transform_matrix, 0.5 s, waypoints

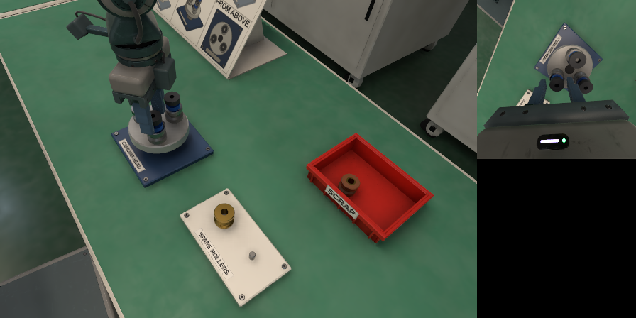R 486 0 117, 0 -1 -100, 66 75 -1, 41. Base. Camera 398 -412 528, 33 51 -79, 87 -48 5
matrix: -0.754 0.657 -0.002 0.486 0.656 0.754 -0.014 0.000 -0.008 -0.012 -1.000 0.117; gripper: 0.041
base: 0.000 0.000 0.000

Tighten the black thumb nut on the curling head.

matrix: -0.866 0.501 -0.003 0.486 0.501 0.866 -0.013 0.000 -0.004 -0.013 -1.000 0.117
